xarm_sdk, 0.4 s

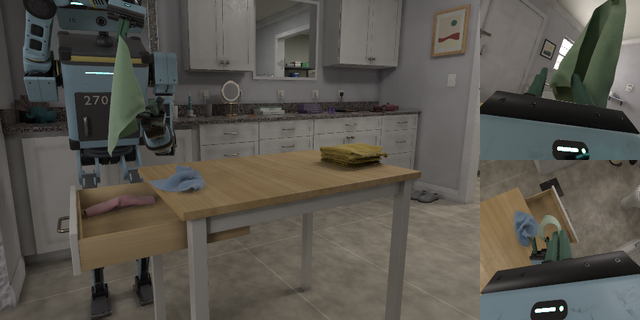R 531 5 1210, 38 -33 -87, -24 -94 25, 2. L 541 59 1013, 82 -33 47, -44 -89 15, 47. Base. Camera 1630 -150 1017, -87 45 -18, 46 89 -1
right.set_servo_cartesian([531.1, 5.3, 1210.3, 164.2, -25.8, -7.6])
right.set_gripper_position(15)
left.set_servo_cartesian([541.1, 59.4, 1012.7, 18.1, -60.6, 137.6])
left.set_gripper_position(361)
base.move(0.0, 0.0, 0.0)

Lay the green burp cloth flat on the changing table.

right.set_servo_cartesian([531.1, 5.4, 1210.4, 164.2, -25.8, -7.6])
right.set_gripper_position(1)
left.set_servo_cartesian([540.1, 45.0, 1017.7, 18.1, -60.6, 137.6])
left.set_gripper_position(69)
base.move(0.0, 0.1, 0.0)
